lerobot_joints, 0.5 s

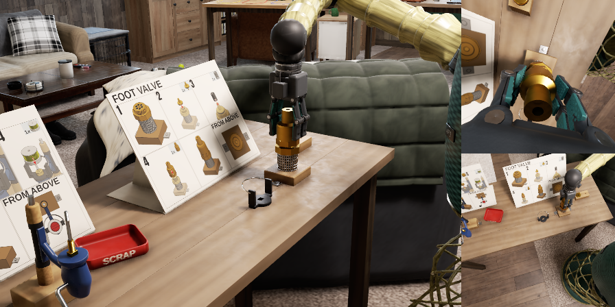R joints 116 46 72 128 105 80 -159, 560 -118 931, 0 0 -100, -84 55 0, 55. Torso joints 530. Base. Camera 595 1180 1382, 8 -93 -37, -100 -7 -3
{"j1.pos": 115.8, "j2.pos": 46.2, "j3.pos": 71.8, "j4.pos": 127.6, "j5.pos": 104.5, "j6.pos": 80.2, "j7.pos": -159.3, "grip.pos": 49, "t1.pos": 530.3, "forward.pos": 0.0, "left.pos": 0.0, "turn_left.pos": 0.0}

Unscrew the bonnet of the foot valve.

{"j1.pos": 116.9, "j2.pos": 45.7, "j3.pos": 70.6, "j4.pos": 127.6, "j5.pos": 105.1, "j6.pos": 79.8, "j7.pos": -147.1, "grip.pos": 58, "t1.pos": 530.4, "forward.pos": 0.0, "left.pos": 0.0, "turn_left.pos": 0.0}
